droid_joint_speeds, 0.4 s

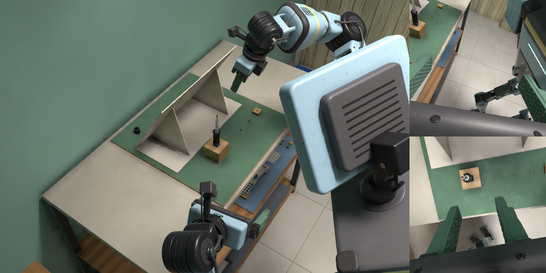R joints 9 115 50 110 -72 98 -118, 437 -398 338, 27 -12 -96, -42 -91 -1, 44. L joints 108 30 -38 99 -51 88 -25, 411 58 383, -36 -80 -48, -93 36 10, 110. Torso joints 380. Base. Camera 419 533 1103, 9 -67 -73, -99 -12 0

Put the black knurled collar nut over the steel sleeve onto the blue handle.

[0.00, 0.00, 0.00, 0.00, 0.00, 0.00, 0.00, 0.60, 0.00, 0.00, 0.00, 0.00, 0.00, 0.00, 0.00, 0.00, 0.000, 0.002, -0.125, 0.222]
